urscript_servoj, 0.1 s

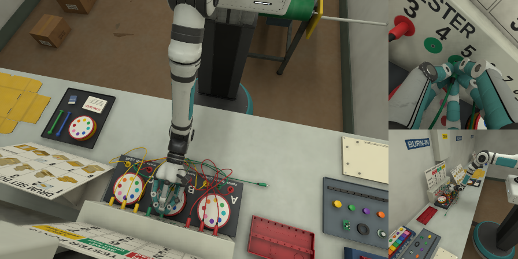R joints 4 78 82 -4 -53 108, 822 -24 126, 96 -2 -28, -9 -96 -26, 10, tips 0 -12 148, 13 -4 147, 7 11 148, -8 11 148, -13 -4 148. Torso joints 850. Base. Camera 808 116 819, -37 -15 -92, -24 97 -6
servoj([0.0732, 1.3540, 1.4336, -0.0755, -0.9272, 1.8913])
rq_move(239)
set_thumb([0.000, -0.012, 0.148])
set_index([0.013, -0.004, 0.147])
set_middle([0.007, 0.011, 0.148])
set_ring([-0.008, 0.011, 0.148])
set_little([-0.013, -0.004, 0.148])
set_torso([0.850])
set_base([0.000, 0.000, 0.0000])

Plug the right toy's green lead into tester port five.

servoj([0.0722, 1.3581, 1.4211, -0.0749, -0.9196, 1.8915])
rq_move(255)
set_thumb([0.000, -0.011, 0.147])
set_index([0.007, -0.002, 0.147])
set_middle([0.007, 0.009, 0.147])
set_ring([-0.007, 0.010, 0.147])
set_little([-0.011, -0.004, 0.147])
set_base([0.000, 0.000, -0.0002])
